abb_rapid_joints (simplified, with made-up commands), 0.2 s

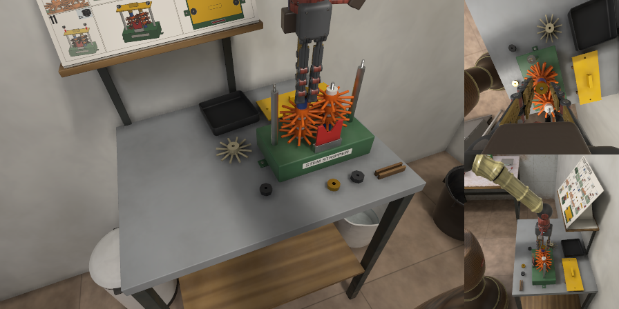R joints -2 18 27 90 0 44 -78, 615 24 199, 0 0 -100, 99 -17 0, 38. Torso joints 255. Base. Camera 125 263 545, 70 -9 -71, -24 -97 -11
MoveAbsJ [-2.2,18.4,27.3,89.7,0.1,44.3,-78.3], v10, fine, tool0;
g_MoveTo 37.7;
Set_torso [255.2];
Set_base [0.0,0.0,0.0];

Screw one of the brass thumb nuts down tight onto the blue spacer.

MoveAbsJ [-2.4,18.4,27.4,89.6,0.0,44.5,-108.6], v10, fine, tool0;
Set_base [0.1,0.0,0.0];
